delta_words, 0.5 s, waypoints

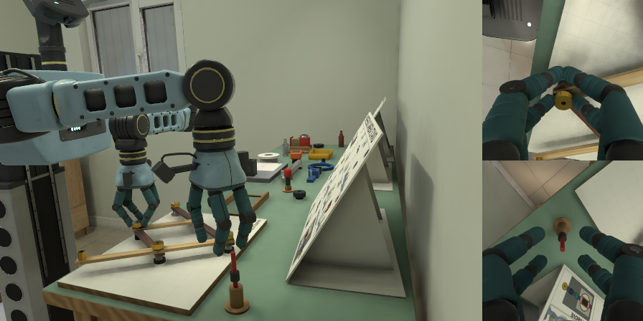R -42 212 485, 0 100 0, -54 0 84, 35, tips 19 -26 131, 19 26 131, -19 26 131, -19 -27 131. L -254 283 773, -1 100 0, 99 1 -10, 0, tips 18 6 130, 19 -5 131, -19 -15 131, -19 18 131. Base. Camera 326, -1 20 98, 100 5 0

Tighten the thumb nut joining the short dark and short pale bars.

R away 1 close 1i500500500m500500500r500500500 L right 7 near 2 cw 24t500491496i500516492m500516493r500484494 B500500500
